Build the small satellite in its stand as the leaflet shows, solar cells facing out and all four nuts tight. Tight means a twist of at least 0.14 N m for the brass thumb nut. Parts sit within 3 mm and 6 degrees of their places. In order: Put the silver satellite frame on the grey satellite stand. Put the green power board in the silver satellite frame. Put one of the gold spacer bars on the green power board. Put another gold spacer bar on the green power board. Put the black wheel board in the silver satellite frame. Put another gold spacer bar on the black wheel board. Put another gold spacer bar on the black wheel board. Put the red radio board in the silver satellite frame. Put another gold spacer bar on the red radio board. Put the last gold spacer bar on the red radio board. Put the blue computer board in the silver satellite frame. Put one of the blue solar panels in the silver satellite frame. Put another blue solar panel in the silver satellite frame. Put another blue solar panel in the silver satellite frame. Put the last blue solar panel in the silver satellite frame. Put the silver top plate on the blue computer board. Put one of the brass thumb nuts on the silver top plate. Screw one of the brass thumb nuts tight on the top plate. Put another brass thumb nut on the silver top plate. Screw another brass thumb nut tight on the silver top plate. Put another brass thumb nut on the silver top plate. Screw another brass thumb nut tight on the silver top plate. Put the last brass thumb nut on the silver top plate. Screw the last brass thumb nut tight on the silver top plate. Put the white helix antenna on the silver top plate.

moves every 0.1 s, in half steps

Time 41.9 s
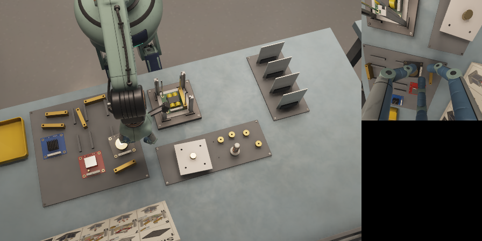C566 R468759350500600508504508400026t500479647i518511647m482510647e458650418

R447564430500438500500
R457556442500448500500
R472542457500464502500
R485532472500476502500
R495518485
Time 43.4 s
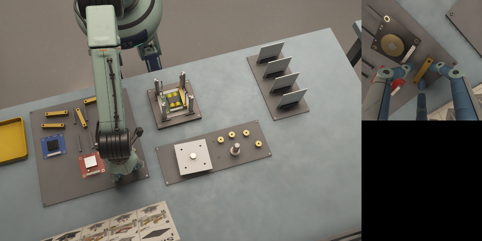C566 R457780336495600508546509412034t500475647i522513647m478512647e455669403

Rt500505500i495497500m505497500
hold
R502500498t500505500m505497500
Rt500505500i495497500m505497500
Rt500505500i495497500m505497500
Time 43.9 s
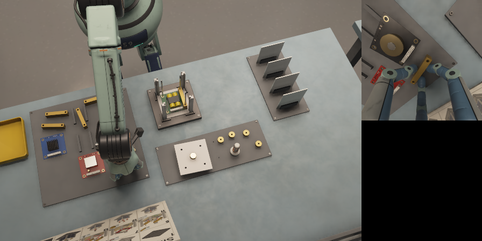C566 R457780336495600508546509412020t500482647i516509647m484509647e455669403

Rt500505500i495497500m505497500
Rt500500499i495497500m501499500
Rt500500499i495496499m500500499
Ri494496499
R502502502t500503499i497498498m504497498
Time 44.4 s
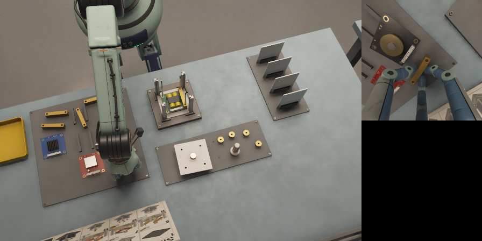C566 R457780336495600508546509412015t500481647i510507647m486508647e455669403

Rt500508497i494496496m509494496
R500500500t500512495i490493493m513492493
Rt500513494i489491493m512492493
Ri490491493
Ri492492494
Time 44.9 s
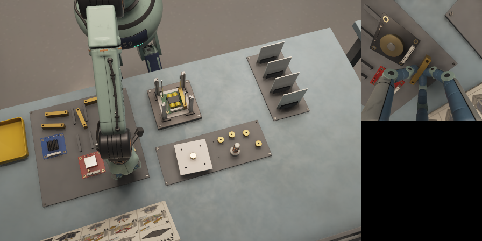C566 R457780336495600508546509412007t500483646i506506645m493506644e455669403

R502488502500498500500t500511495
R503470507500496500500
R510448520498488500500i493491494m507492495
R522432539498472498500
R534422560500456498500
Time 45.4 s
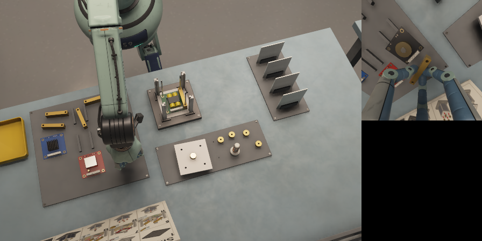C566 R461767342495600506559507420007t500483647i506506645m493506644e456660409

R545422579500444500500
R553422591500436500500i493491495m506492496
R554426595502432500500
R551434590502434500500
R548446584502438500500
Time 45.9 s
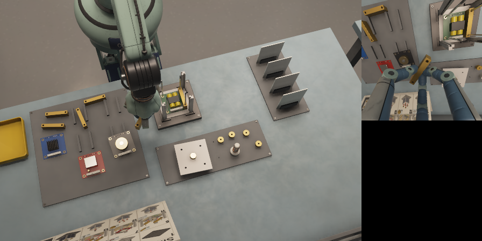C566 R475748366493600501594507468007t500483647i506506645m493506645e460639433

R546460581502440500500
R545480577504442503500t500512494i494490494m505491495
R542494574504446503500
R540502572502450502500
R533510558502458500500
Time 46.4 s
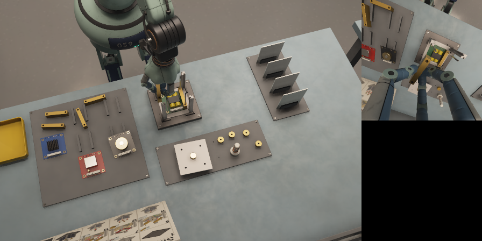C566 R487745386491600497598510518007t500482647i506505645m493505644e460631449

R523520537502472500500
R511518517502486500500t500513494i495491495m505491496
R503510505
hold
hold
hold
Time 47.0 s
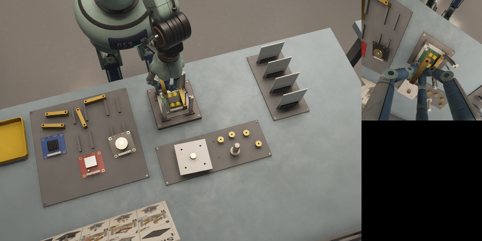C566 R489748390491600497596510528007t500482647i506505645m493505645e461631450

R502498500
R502498502500496498500i496491496m504491496
R502500502
R502506502
R502510502
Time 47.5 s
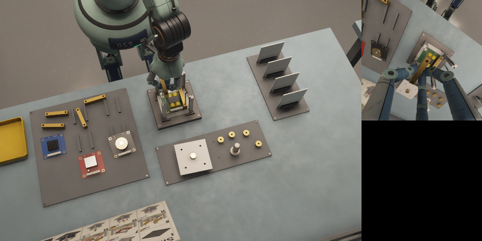C566 R489748390492600497595509529007t500482647i506505645m493505645e461631450

R500512500
R500512500
R500510500t500514493m503491496
R500506500
R500504500498500500500
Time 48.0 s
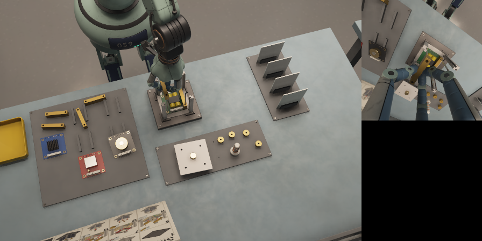C566 R489751390492600497595509529007t500482647i506505645m493505645e462631449

hold
hold
R500514500i497490496m502491497
R502530500
R500542502
